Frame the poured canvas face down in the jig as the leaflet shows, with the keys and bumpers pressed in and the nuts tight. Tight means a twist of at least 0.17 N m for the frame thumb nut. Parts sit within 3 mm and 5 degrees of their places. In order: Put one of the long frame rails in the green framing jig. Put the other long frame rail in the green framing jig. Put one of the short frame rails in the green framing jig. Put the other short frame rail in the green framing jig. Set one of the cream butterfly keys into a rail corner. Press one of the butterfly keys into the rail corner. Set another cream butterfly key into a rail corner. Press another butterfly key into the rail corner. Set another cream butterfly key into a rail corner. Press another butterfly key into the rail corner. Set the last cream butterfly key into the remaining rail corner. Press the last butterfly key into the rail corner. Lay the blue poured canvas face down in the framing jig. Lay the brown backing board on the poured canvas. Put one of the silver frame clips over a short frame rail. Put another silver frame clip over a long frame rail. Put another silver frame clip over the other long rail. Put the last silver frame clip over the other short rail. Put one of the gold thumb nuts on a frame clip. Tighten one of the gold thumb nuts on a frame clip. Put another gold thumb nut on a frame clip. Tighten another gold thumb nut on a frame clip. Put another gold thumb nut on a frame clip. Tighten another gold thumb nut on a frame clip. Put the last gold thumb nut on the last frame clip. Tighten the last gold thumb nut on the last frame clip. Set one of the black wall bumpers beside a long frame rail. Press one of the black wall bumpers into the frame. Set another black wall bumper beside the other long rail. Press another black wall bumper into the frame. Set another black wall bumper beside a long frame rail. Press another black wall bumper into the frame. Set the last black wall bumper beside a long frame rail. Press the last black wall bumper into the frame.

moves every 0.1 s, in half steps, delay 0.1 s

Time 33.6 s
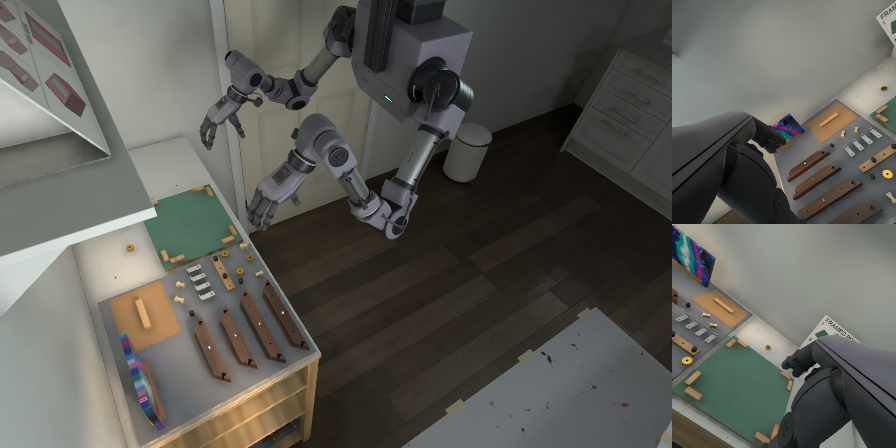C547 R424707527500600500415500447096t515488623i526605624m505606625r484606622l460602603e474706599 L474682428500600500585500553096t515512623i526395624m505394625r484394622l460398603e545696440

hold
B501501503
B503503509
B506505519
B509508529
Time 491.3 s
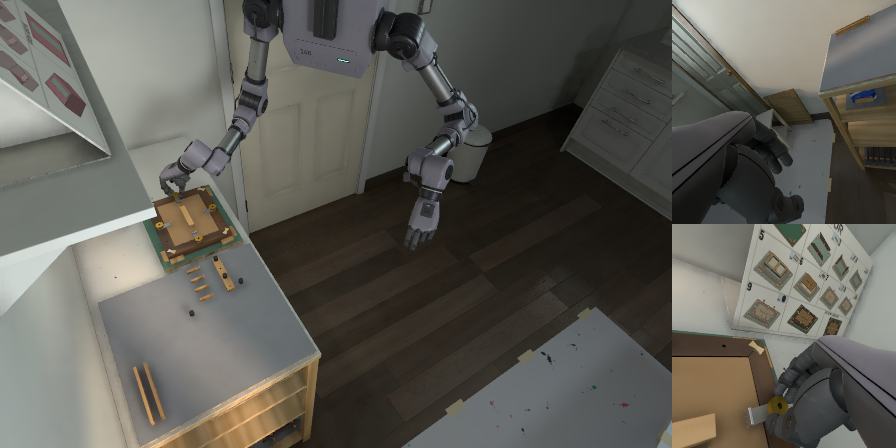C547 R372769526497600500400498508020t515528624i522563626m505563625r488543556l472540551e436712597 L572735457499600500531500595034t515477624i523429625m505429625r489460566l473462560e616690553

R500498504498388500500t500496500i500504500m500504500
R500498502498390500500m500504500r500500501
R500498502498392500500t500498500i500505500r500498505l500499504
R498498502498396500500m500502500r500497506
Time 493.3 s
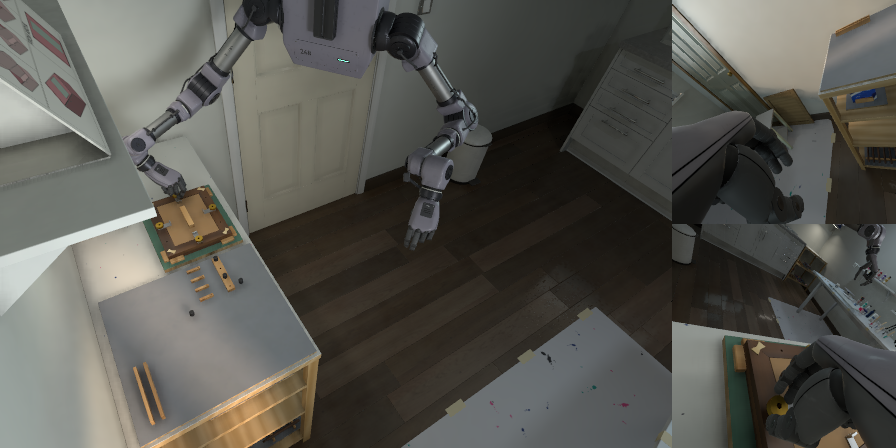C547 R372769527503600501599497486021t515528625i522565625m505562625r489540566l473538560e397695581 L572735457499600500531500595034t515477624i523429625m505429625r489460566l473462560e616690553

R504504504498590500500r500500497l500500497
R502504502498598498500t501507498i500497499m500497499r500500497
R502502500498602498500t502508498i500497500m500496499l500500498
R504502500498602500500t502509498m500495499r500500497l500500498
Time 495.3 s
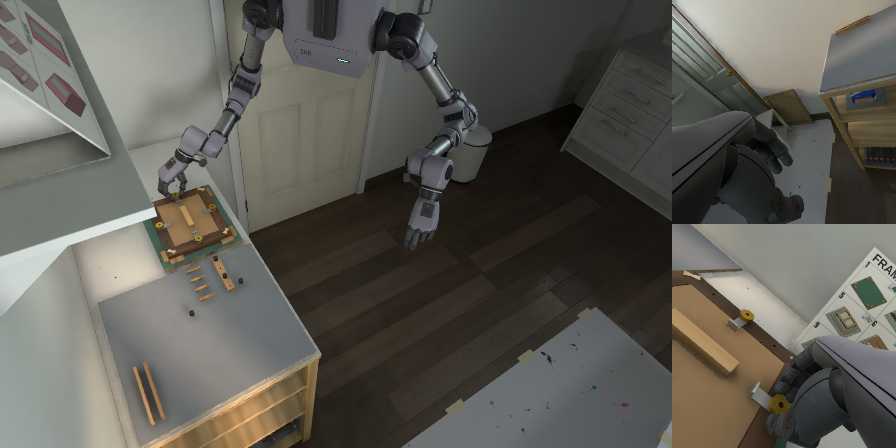C547 R372770526497600497421496439021t515528625i522565625m505564624r488542556l472539551e428707615 L571735457499600500531500595034t515477624i523429625m505429625r489460566l473462560e616690553

Rm500503500r500500502l500500502
Rr500499503l500499502
hold
R500502500
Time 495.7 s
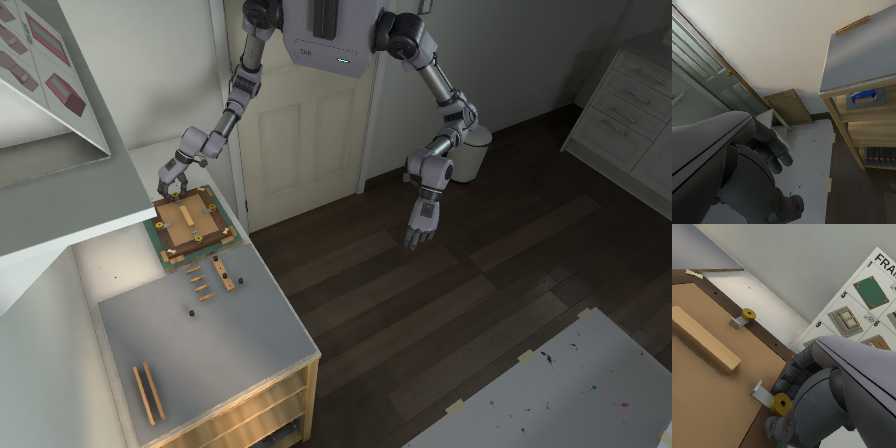C547 R372771526497600497421496438028t515525624i522568625m505568625r488541558l473539553e428707615 L571735457499600500531500595034t515477624i523429625m505429625r489460566l473462560e616690553

R498502500
R498502500500502500500t500501500i500501501m500501501r500500502l500500502
Rt500504500i500498501m500497501r500499507l500499506
Rt500506500i500496500m500496500
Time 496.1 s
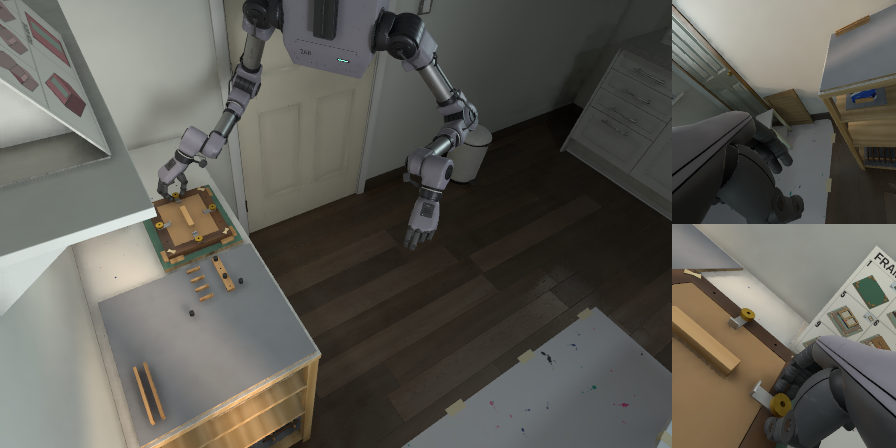C547 R372771526497600497421496439029t515524624i522568625m505568625r489540560l473538555e428707614 L571735457499600500531500595034t515477624i523429625m505429625r489460566l473462560e616690553

Ri499494500m500495500r500500504
Rt500506500i499494500m500495500
Rt500506500i499494500m500495500
Rt500502499i500498499m500499499
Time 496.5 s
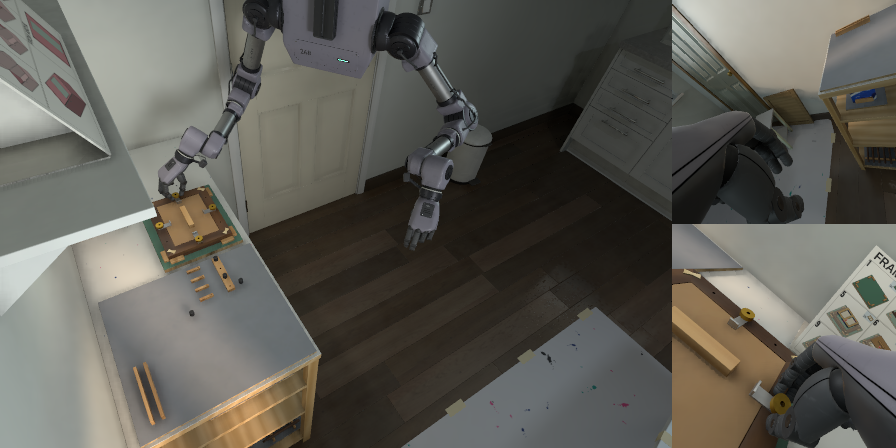C547 R372771526497600497421496439020t515528625i522563626m505563626r489540566l473537559e428707614 L571735457499600500531500595034t515477624i523429625m505429625r489460566l473462560e616690553

Rt501516495i499492497m500494497r500500498l500501499
Rt503528489i499487495m500488494r500500497l500500498
Rt504534485i499482493m500485492r500500497l500500497
Rm500485493r500500497
Rm500484493r500500497l500500498
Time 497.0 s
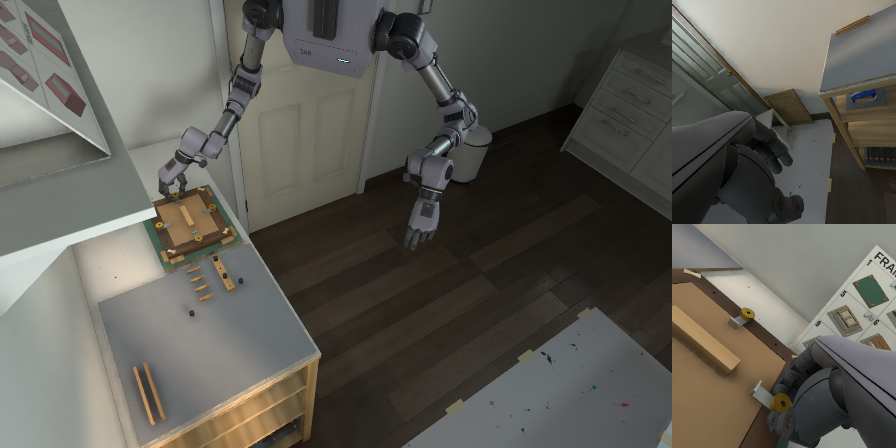C547 R372771526497600497421496439016t515531624i522562625m505562625r489540563l473537557e428707614 L572735457499600500531500595034t515477624i523429625m505429625r489460566l473462560e616690553

Rt503528488i499484494m500486493r500500497l500500498
R498502500500506500500t503531486i499482493m500484492r500500497l500500498
R498502500500516500500t503528489i499484494m500486494r500501497l500501498
R500500500502522500500t502524491i499487495m500488495l500501498
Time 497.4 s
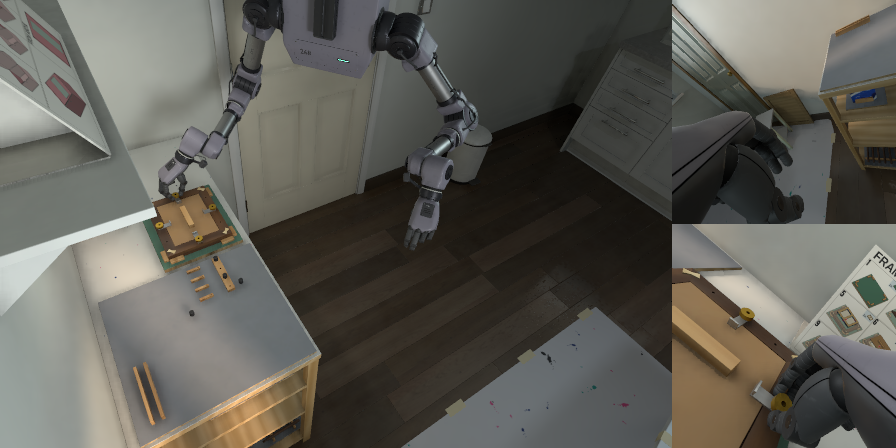C547 R372771526497600497420496441015t515531624i522561625m505562625r489540559l473537554e428707614 L572735457499600500531500595034t515477624i523429625m505429625r489460566l473462560e616690553

R500500500502524500500t503527489i499485495m500486494r500501498l500501498
R498500500500524500500t504525490i499487495m500487494r500501498l500501498
R498500502500524500500t504523492i499488496m500488495r500501499
R498500502500524500500r500502499l500501499
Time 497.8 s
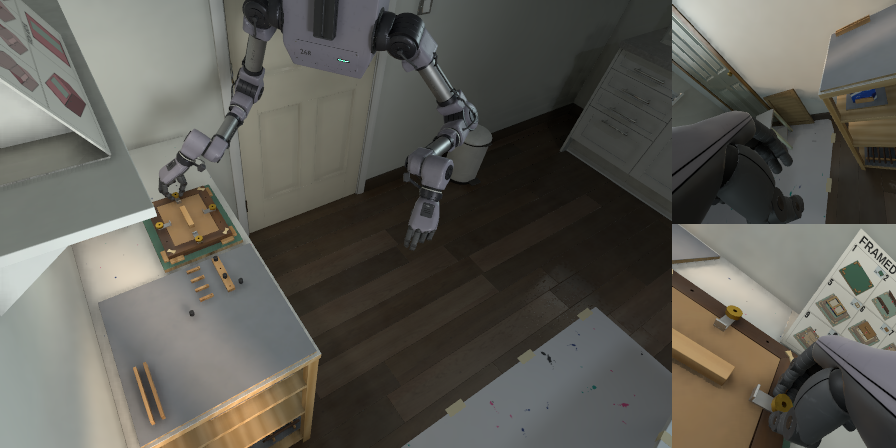C547 R372771526497600498411497455015t514531624i522561625m505562625r488542556l473539552e431709610 L572735457499600500531500595034t515477624i523429625m505429625r489460566l473462560e616690553

R500500500500524500500l500501499
R500500500500524500500
R500500500500524500500
R500502500500524500500t505525491
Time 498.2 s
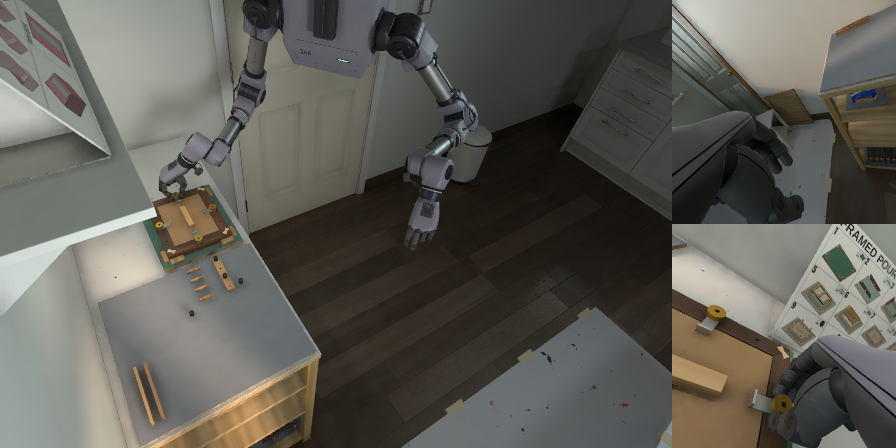C547 R372771526497600498405497470016t514531624i522560625m505562625r488543555l472540551e433710606 L572735457499600500531500595034t515477624i523429625m505429625r489460566l473462560e616690553

R500502500502524500500t506528489i499487495m500486494
R500502500502526500500t506531487i499485494m500484493
R500500500500524500500t506532486i499484494m500483492
R500500500500524500500t506532486
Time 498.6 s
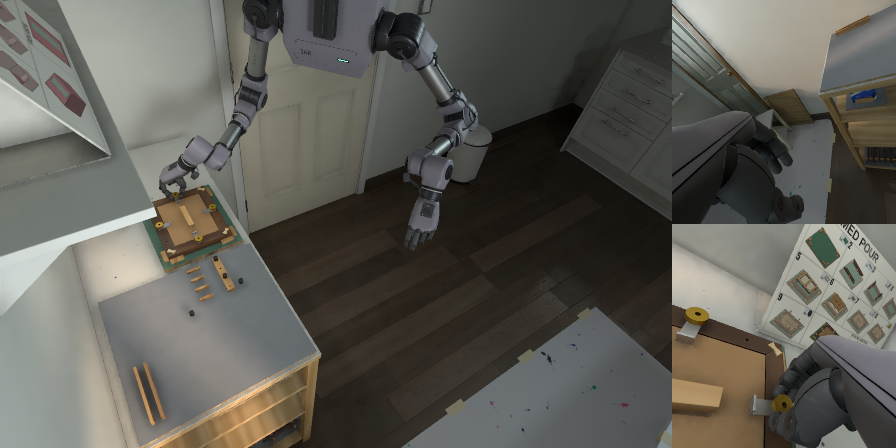C547 R372771526497600499401497490015t514531624i522560625m505562625r488543555l472540550e435712601 L571735457499600500531500595034t515477624i523429625m505429625r489460566l473462560e616690553

R500502500500524500500
R500502500500524500500
R500502502500524500500
R500502502502518500500
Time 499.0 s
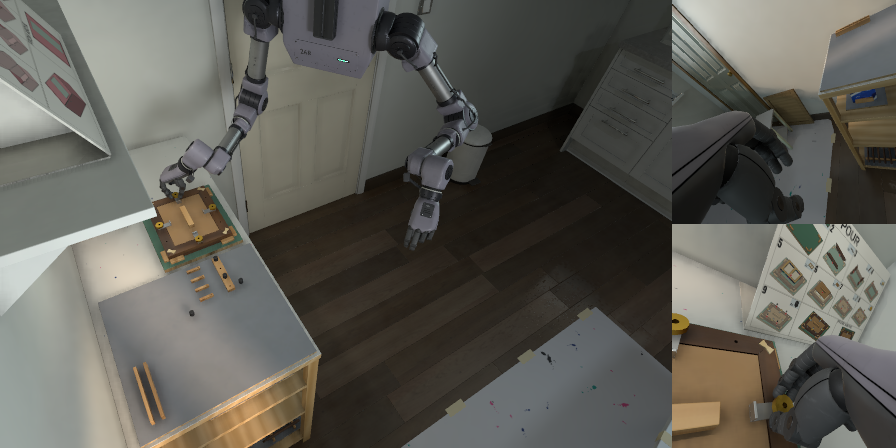C547 R372771526497600499400497507014t513531624i522559625m505562625r488543555l472540550e436712596 L571735457499600500531500595034t515477624i523429625m505429625r489460566l473462560e616690553

R502502502502510500500
Rt509532486i499486495
hold
hold
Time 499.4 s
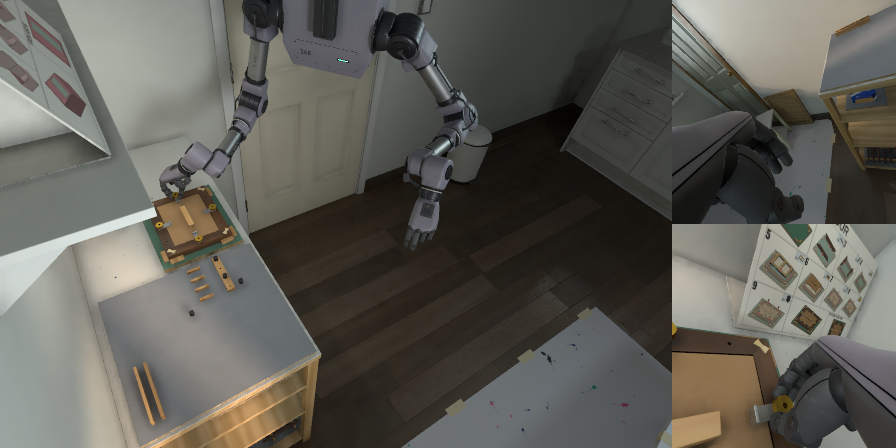C547 R372771526497600500401497516014t513531624i521559625m505562625r488543555l472540550e437713593 L571735457499600500531500595034t515477624i523429625m505429625r489460566l473462560e616690553

R502500504500504500500
R503500508500512500500
R503500508500518500500
R503500506500520500500
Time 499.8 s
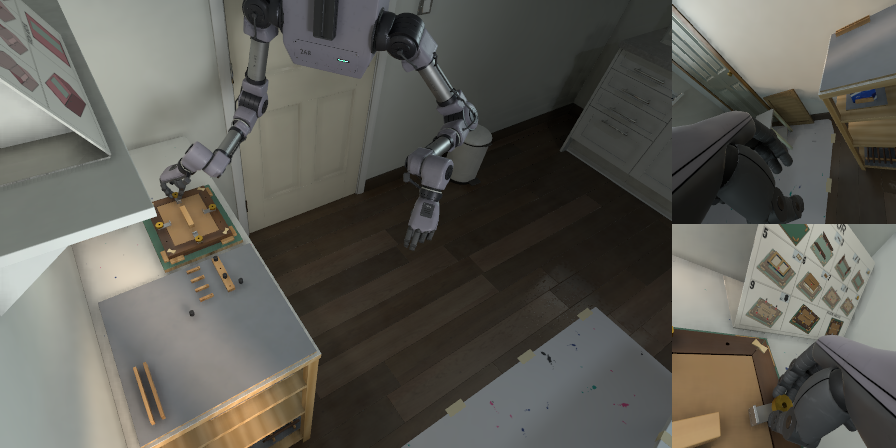C547 R372771526496600500402496519014t515531624i522559625m505562625r488543555l472540550e437713593 L571735457499600500531500595034t515477624i523429625m505429625r489460566l473462560e616690553

R502500504502520500500
R502500502502520500500
R502500502500516500500
hold
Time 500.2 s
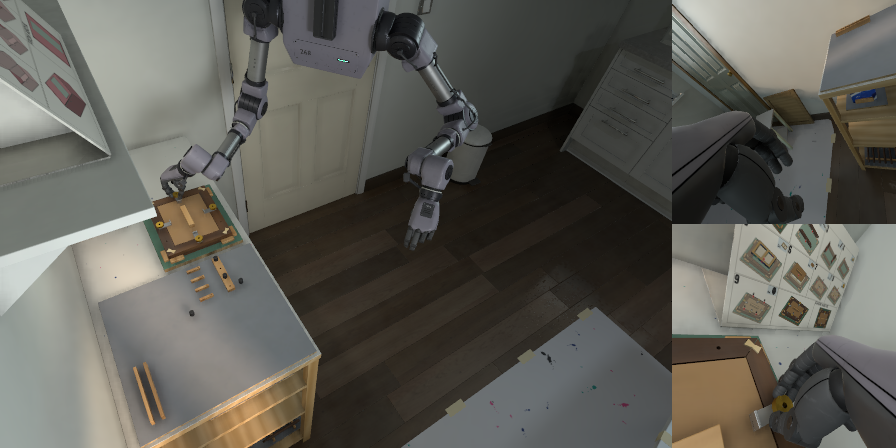C547 R372771526496600501405496532015t513531624i521559625m505563626r488543555l472540550e437713589 L571735457499600500531501595034t515477624i523429625m505429625r489460566l473462560e616690553

Rt510532486i499486494m500481490
hold
hold
R503500506500506500500
R503500508500514500500t511532486
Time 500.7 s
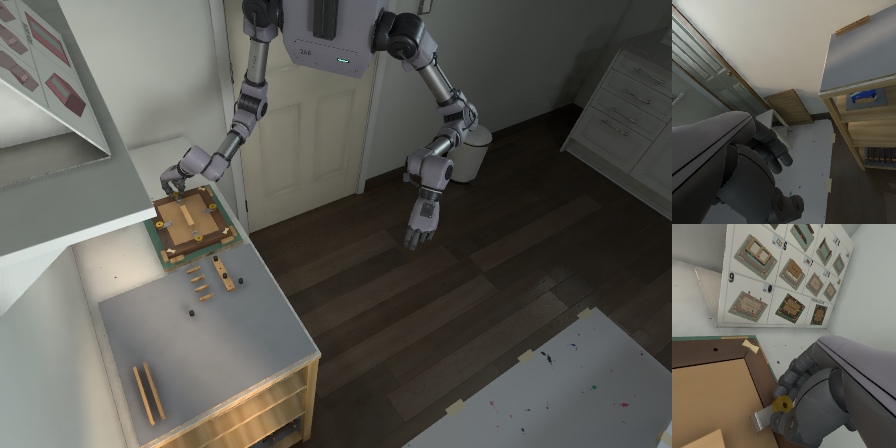C547 R372771526496600501407496535015t512531624i521559625m505563625r488543555l472540550e437713588 L571735457499600500531500595034t515477624i523429625m505429625r489460566l473462560e616690553

R503500508502520500500
R500498504502520500500
R500498504500516500500t513533486
hold
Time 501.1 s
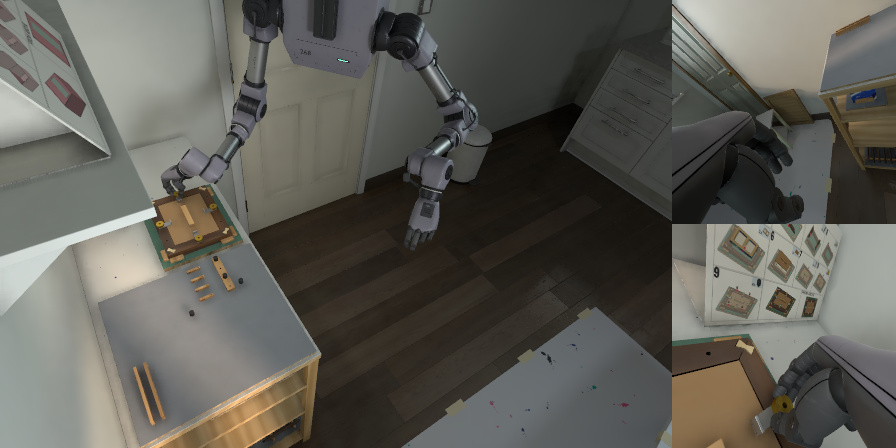C547 R372771527497600502411496546015t511531624i521559625m505563625r488543555l472540550e436712586 L572735457499600500531500595034t515477624i523429625m505429625r489460566l473462560e616690553

hold
Rt514532487i499487495m500482492
Rt507516496i499494498m500491497
Rt500500499i500501500m500499500
R500500502t500499500m500501500
Ri500501500
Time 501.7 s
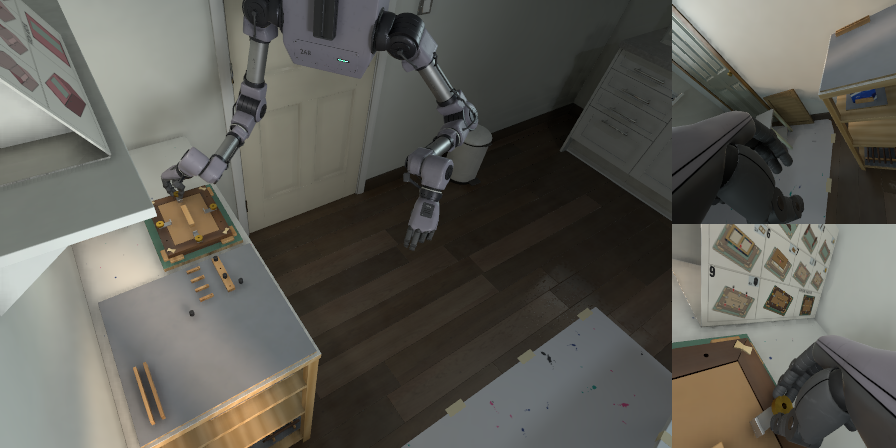C547 R372771527497600502412496547017t511530624i522559625m505563626r488543555l472540550e436712585 L571735457499600500531500595034t515477624i523429625m505429625r489460566l473462560e616690553

Rt501500500m500501499
Rt501500500i500501500m500501500
Rt501496500i501506500m500505500r500499501l500500501
Rt503493500i501510500m500507500r500498505l500499504
Rt504494500i501509500m500504500l500499504
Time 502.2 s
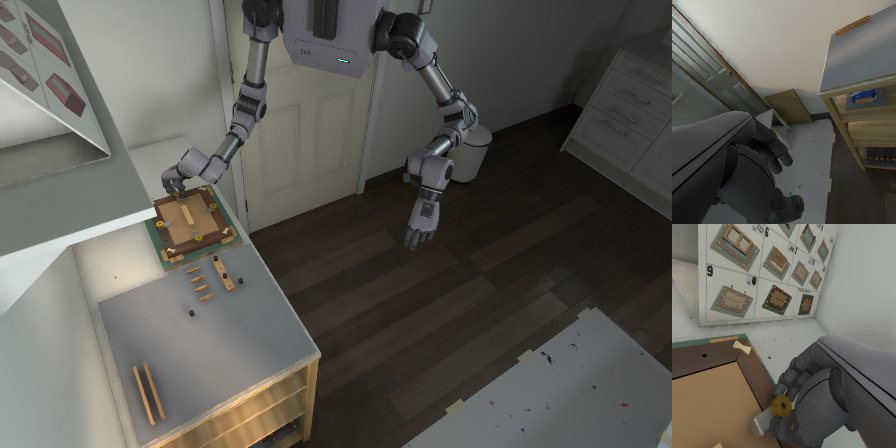C547 R372771527497600502412496548023t511527624i522563625m505566626r488543556l472540551e436712585 L571735457499600500531500595034t515477624i523429625m505429625r489460566l473462560e616690553

Rt504497500i500504500r500499505l500499505
Rr500499505l500499504
Rt502501500i500499500r500499505l500499504
Ri500499500
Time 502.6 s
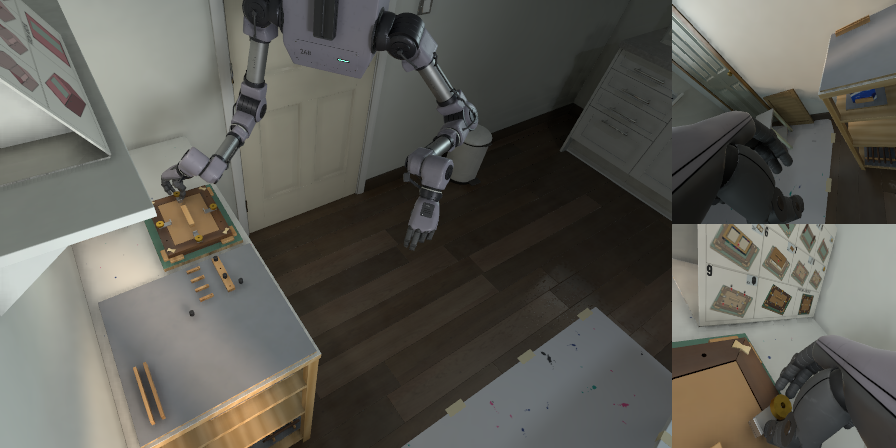C547 R372771527497600502412496548034t515522624i523571625m505570626r489541561l473539556e436712585 L571735457499600500531500595034t515477624i523429625m505429625r489460566l473462560e616690553

R500498498t501502500
R500496498r500500501
R500492500
R500480500t501502500
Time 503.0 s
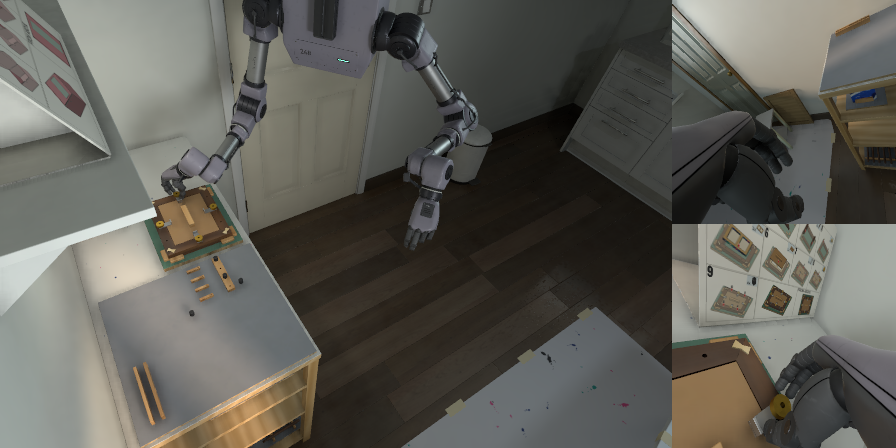C547 R372771527497600502412496548033t516522624i523570625m505570626r489540566l473538559e436712585 L572735457499600500531500595034t515477624i523429625m505429625r489460566l473462560e616690553

R498470500t500501500
R498466500t499500500
R500468502t499500500
R500478500
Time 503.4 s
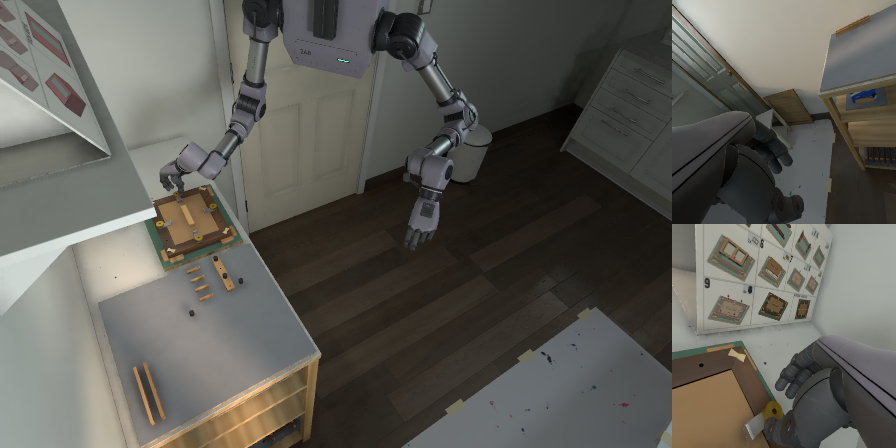C547 R372765527497600501412496548031t516524624i523570625m505570626r489540566l473538559e435712586 L571735457499600500531500595034t515477624i523429625m505429625r489460566l473462560e616690553

hold
hold
hold
B501500501
B504503509
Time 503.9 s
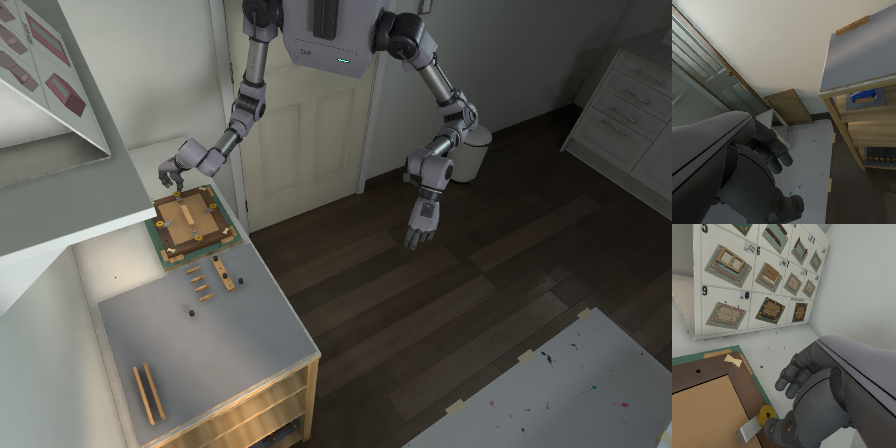C547 R372762527497600502412496548031t515524624i523570625m505570626r489540566l473538559e435712586 L572735457499600500531500595034t515477624i523429625m505429625r489460566l473462560e616690553

B510507522
R504500498 B516512537
B522517550
B527520561
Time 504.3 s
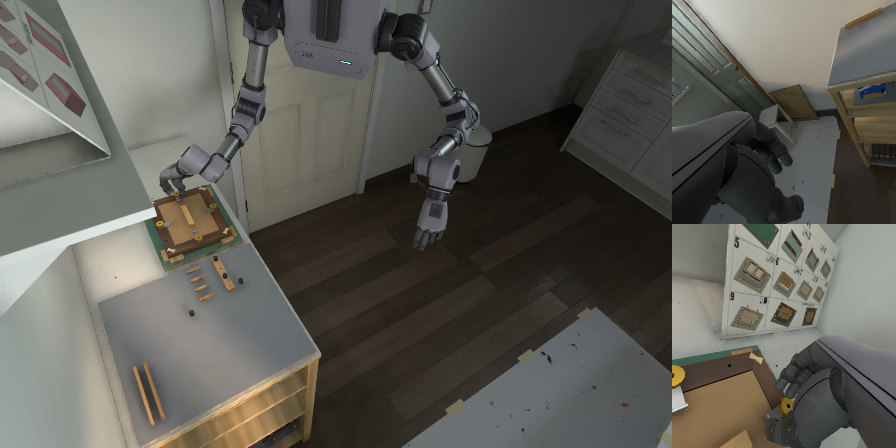C547 R377762515496600501410496543031t515524624i523570625m505570626r489540566l473538559e436712578 L580735457499600500525500597034t515477624i523429625m505429625r489460566l473462560e619690555

B531523569
B532524571
B532525573
B530524570
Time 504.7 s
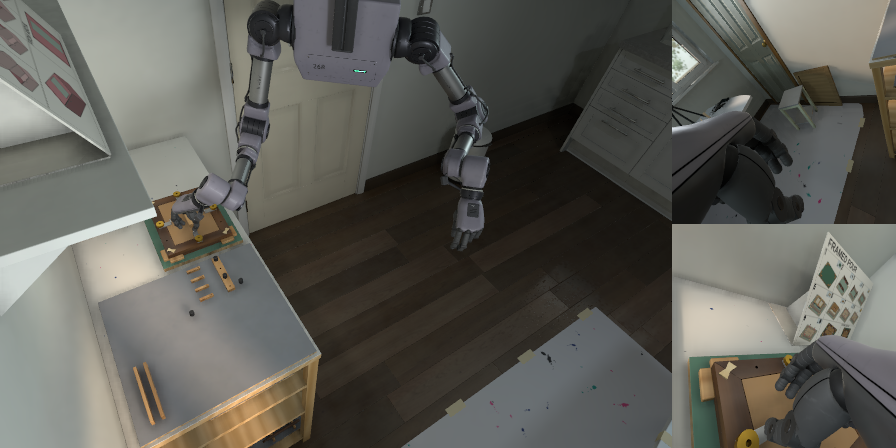C547 R399762476496600501403496524031t515524624i523570625m505570626r489540566l473538559e445712549 L609735459499600500506501600034t515477624i523429625m505429625r489460566l473462560e628690563

B528522565
B525518557
B520514545
B514510532
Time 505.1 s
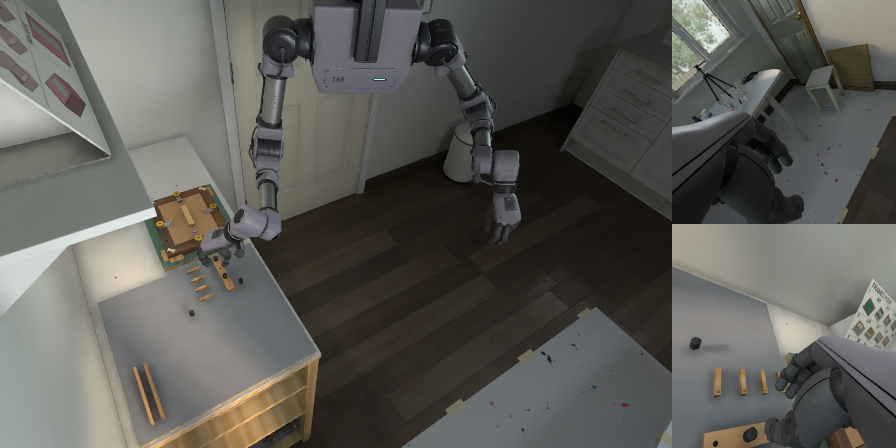C547 R425762445496600500400496507031t515524624i523570625m505570626r489540566l473538559e458712523 L635735466499600499488501599034t515477624i523429625m505429625r489460566l473462560e635689573

B508506517
hold
hold
hold
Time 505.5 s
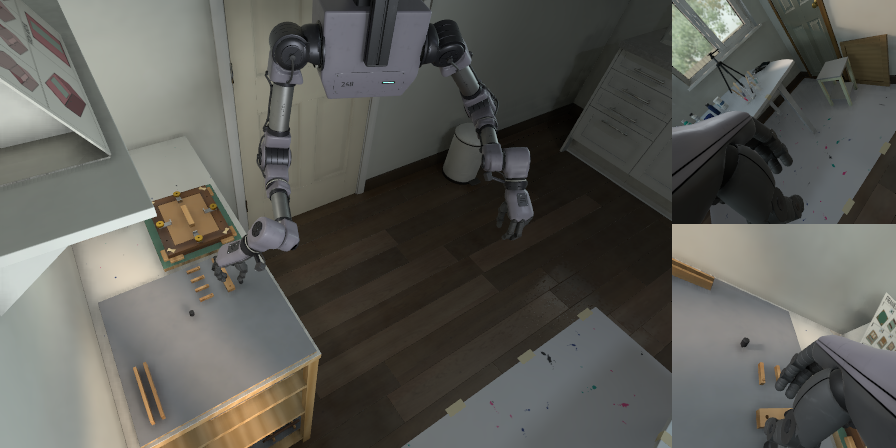C547 R439762433496600500400496499031t515524624i523570625m505570626r489540566l473538559e464712516 L646735471499600499480500598034t515477624i523429625m505429625r489460566l473462560e637690577

hold
hold
Rt500499501i500502501m500499499
Rt500492502i501510502m500491494
Rt499479502i502522502m500478478
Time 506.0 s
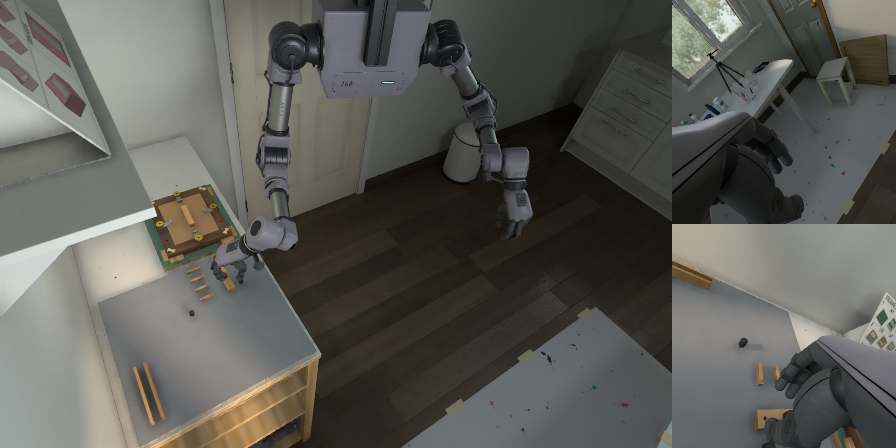C547 R438762434496600500400496499032t515523624i523571626m505570625r489540566l473538559e463712516 L646735471499600499480500598034t515477624i523429625m505429625r489460566l473462560e637690576

Rt500471499i503528499m500478464
Rt500474497i502523497m500485461
Rm500495476
Rt500493498m500500488
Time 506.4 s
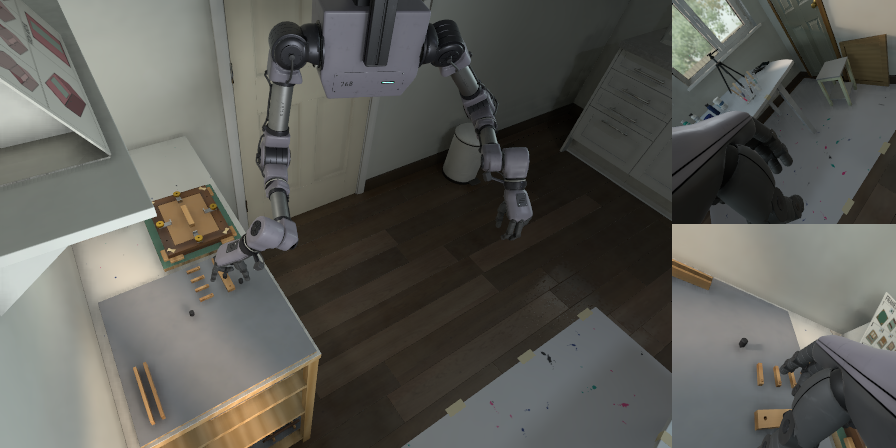C547 R438762434496600500400496499063t515495625i525601626m505544587r489540566l473538559e464712516 L646735471499600499480500598034t515477624i523429625m505429625r489460566l473462560e637690576

Rm500500495
hold
hold
R489496493500494500500t500503501i499496501
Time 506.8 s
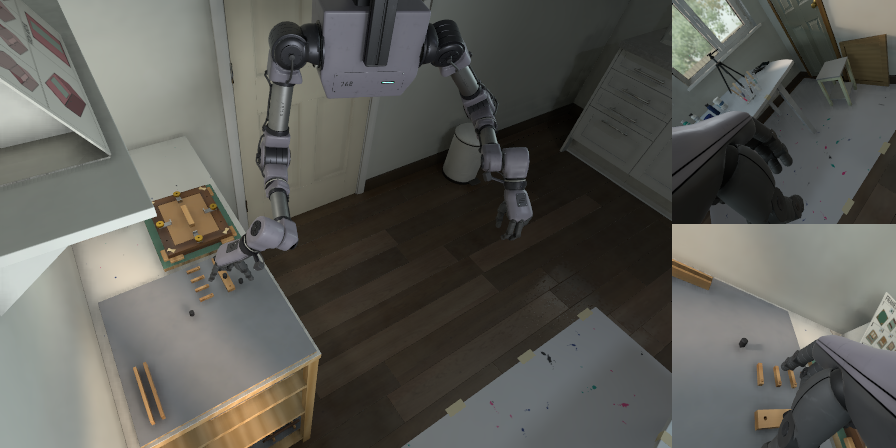C547 R438762434496600500400496499070t515488623i526603625m505544575r489540566l473538559e464712516 L646735471499600499480500598034t515477624i523429625m505429625r489460566l473462560e637690576

R476492484500486500500t500506501i499493500
R455490470500474502500t500509501i499491500
R439492458500464502500t500510500i499493499
R431498451498458502500t500510500i499493499
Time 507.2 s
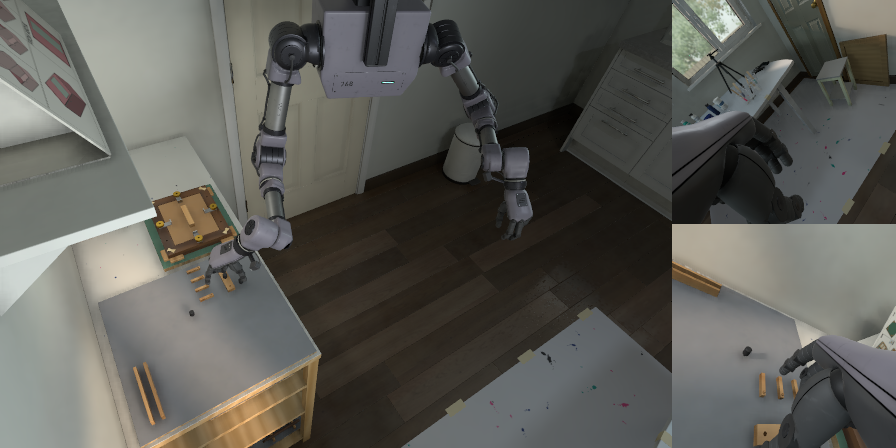C547 R433761430496600499401496488060t515494624i525595626m505543574r489540566l473538559e458711515 L646735471499600499480500598034t515477624i523429625m505429625r489460566l473462560e637690576

R429506449498456502500t500510500i499491500
R435520456498462500500t500511500i499490500
R442530460498466500500t500511500i499490500
R457532472498474502500t500511500i499490500
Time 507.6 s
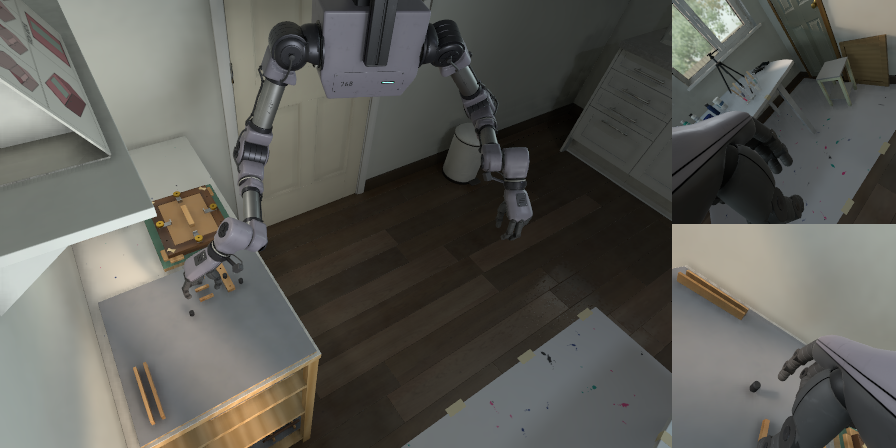C547 R418762420495600498409495459041t515507624i524584626m505543574r489540566l473538559e445707513 L646735471499600499480500598034t515477624i523429625m505429625r489460566l473462560e637690576

R472526483498484502500t500510500i499489500
R489516493498492500500t500508500i499489500
Rt500508500i500495500
R500500500t500504500
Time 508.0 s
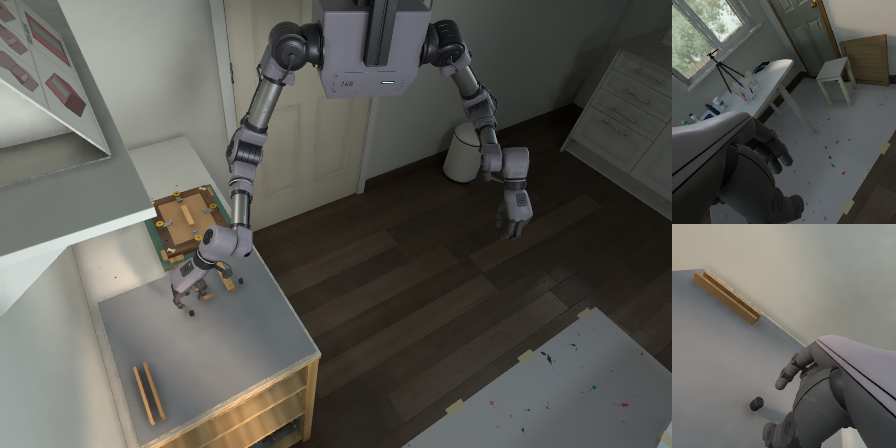C547 R412768415495600497415494447021t515520624i523570626m505543574r489540566l473538559e442706510 L646735471499600499480500598034t515477624i523429625m505429625r489460566l473462560e637690576

Rt500506499i499491498m500500499r500500499
Rt500499500i500498500m500500499r500499500
Rt500502500m500501500
Rt501509498i500494498m500500499r500500499
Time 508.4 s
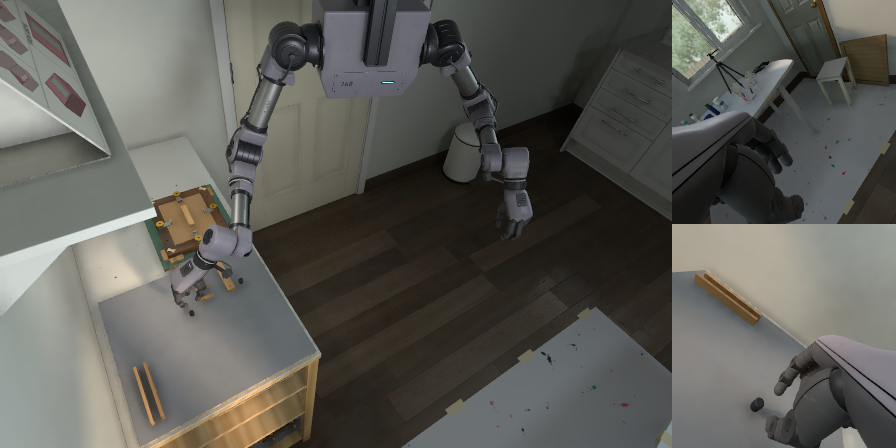C547 R412768415495600496416494447012t515526624i522563625m505543574r489540566l473538559e442706511 L646735471499600499480500598034t515477624i523429625m505429625r489460566l473462560e637690576

R498502500t500501500i500501500m500500501r500501500
Rt500499501
R500500500r500500501
hold
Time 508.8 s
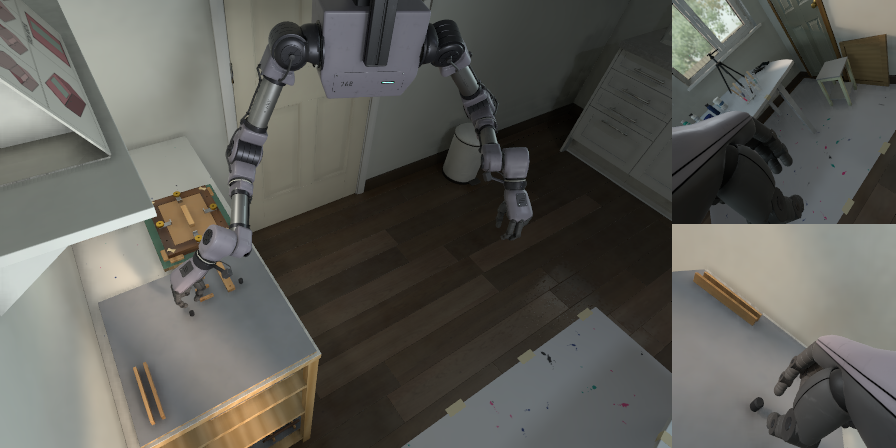C547 R411768415495600496416494447011t515528624i522565625m505544574r489540566l473538559e442706511 L646735471499600499480500598034t515477624i523429625m505429625r489460566l473462560e637690576

hold
R500506496
R499512490
R498522484
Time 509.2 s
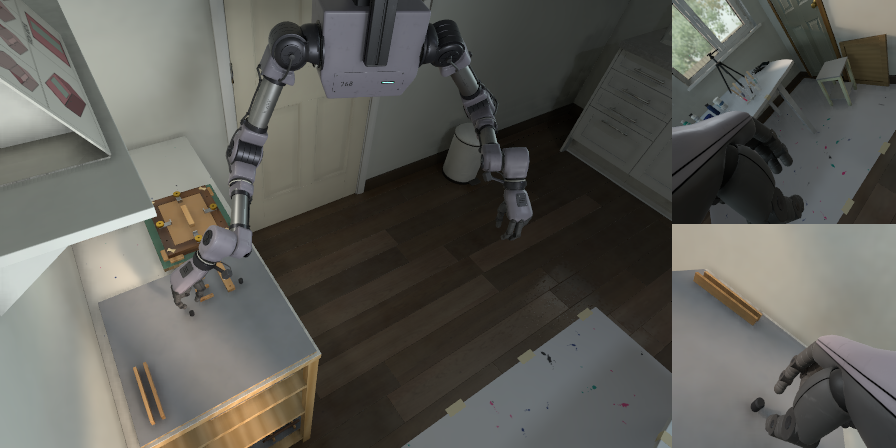C547 R411768415495600496416494447013t515527625i522566625m505544575r489540566l473538559e442706510 L646735471499600499480500598034t515477624i523429625m505429625r489460566l473462560e637690576

R498530484
R501532488
R501528494
R500520498500500500500
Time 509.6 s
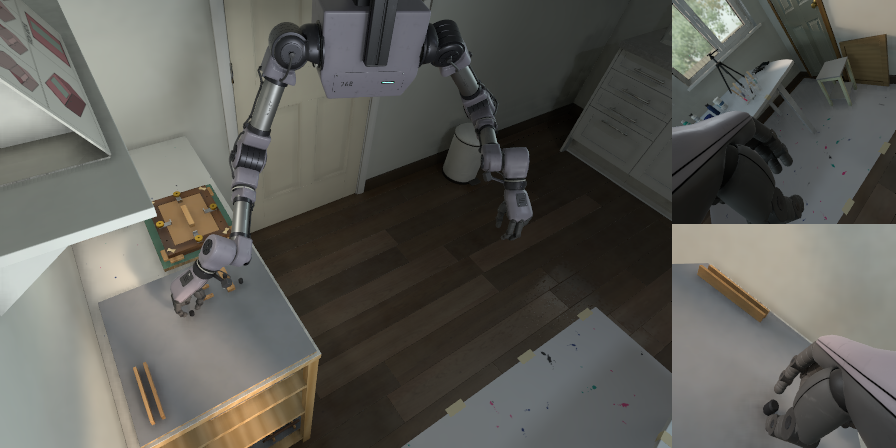C547 R411775412495600496415494447013t515527625i522566625m505544575r489540566l473538559e446706505 L646735471499600499480500598034t515477624i523429625m505429625r489460566l473462560e637690576

R500512500
hold
hold
Rt500504499i500499500
Rt500507499i500496500
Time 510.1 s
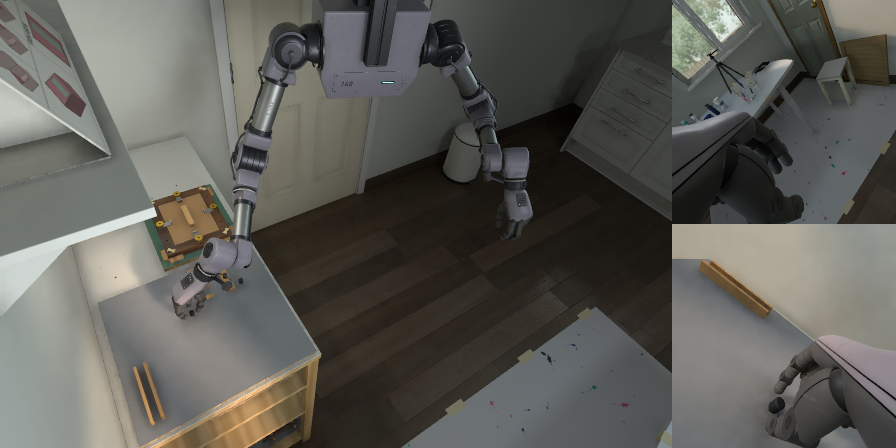C547 R411777411495600496415494447013t515527625i522566625m505544575r489540566l473538559e447706504 L646735471499600499480500598034t515477624i523429625m505429625r489460566l473462560e637690576

Rt500506500
Ri500496500
Rt500503500i500496500
Rt500504500i500496500
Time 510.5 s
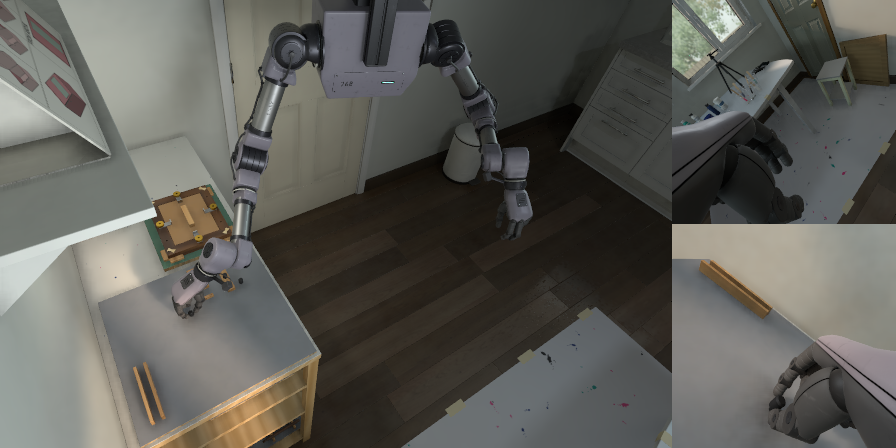C547 R411777411495600496415494447004t515534624i522561625m505544575r489540566l473538559e447706504 L646735471499600499480500598034t515477624i523429625m505429625r489460566l473462560e637690576

Rt500505500i500495500
Rt500503499i500497499m500500499
R500502502t501507497i499493497m500500497r500500498l500500499
Rt501510496i499491496r500500497l500500497
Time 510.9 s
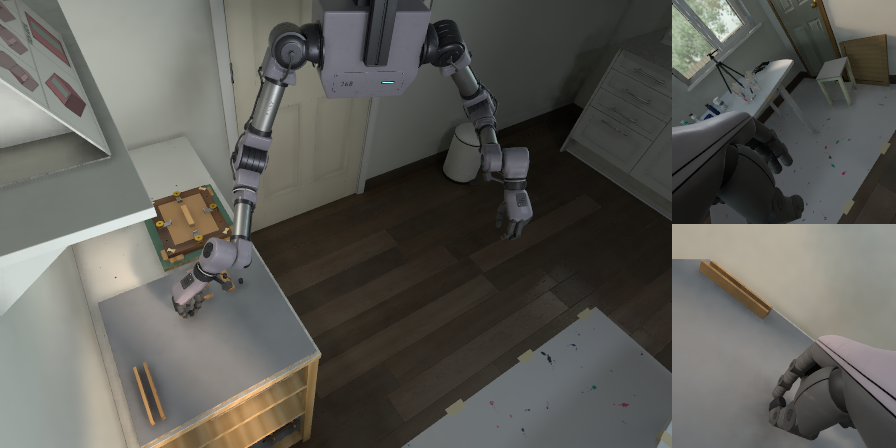C547 R411777411495600496415494447002t515535625i522559626m505544574r489540566l473538559e447706504 L646735471499600499480500598034t515477624i523429625m505429625r489460566l473462560e637690576

Rm500500497r500500497
Rt502510497i499490497m500500497r500500497l500500498
Rt503510497m500500497r500500497l500500498
R500496500m500500497r500500497l500500498
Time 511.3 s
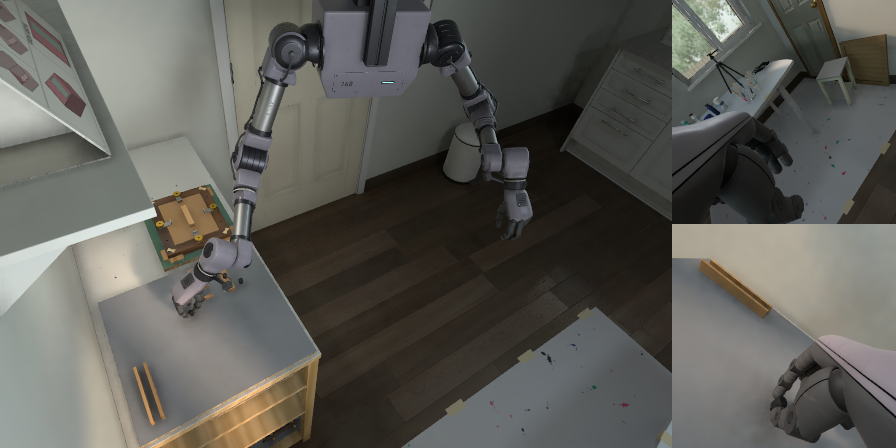C547 R411777412495600496415494447000t514536624i521558625m505544570r489540562l473538556e447706504 L646735471499600499480500598034t515477624i523429625m505429625r489460566l473462560e637690576

R500490500i499490496m500500497r500500497l500500498
R500478500t503511497m500500497r500501497l500501498
R500464500m500500497r500501497l500501498
R500452500
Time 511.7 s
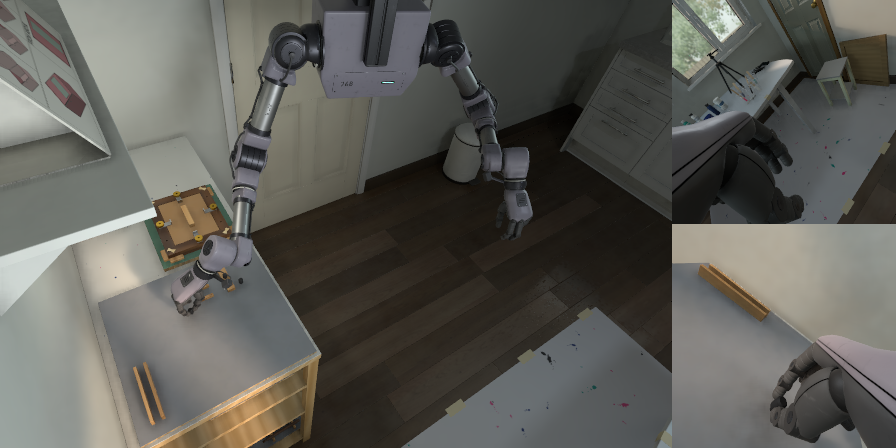C547 R412774412495600496415494447000t514536624i521558625m505544566r488541558l473539553e446706505 L646735471499600499480500598034t515477624i523429625m505429625r489460566l473462560e637690576

R500446498m500501498r500501498l500501498
R500456498
R500472500
R500486500
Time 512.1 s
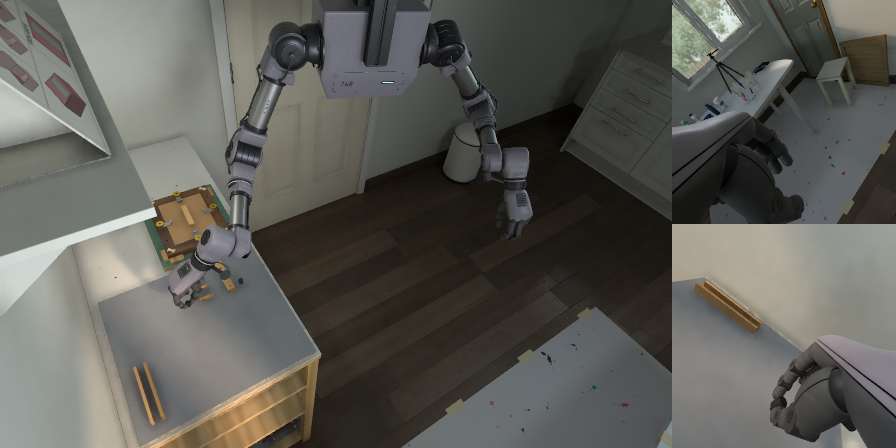C547 R411764412495600496415494447000t514536624i521558625m505545564r488542556l472540551e442705508 L646735471499600499480500598034t515477624i523429625m505429625r489460566l473462560e637690576

hold
hold
hold
B495500495
B483501483
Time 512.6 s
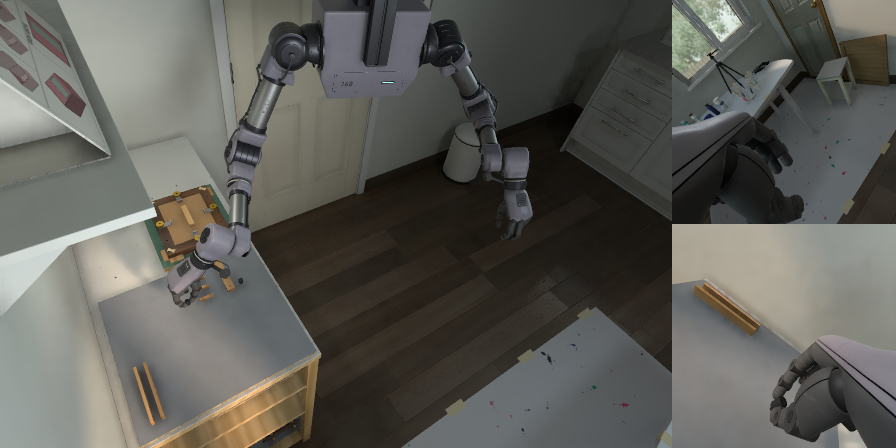C547 R411763412495600496415494447000t514536624i521558625m505545564r488542556l472540551e441705508 L646735471499600499480500598034t515477624i523429625m505429625r489460566l473462560e637690576

B468502467
B457503456
B454503453
Rt504511496m500500499r500501500 B460503459
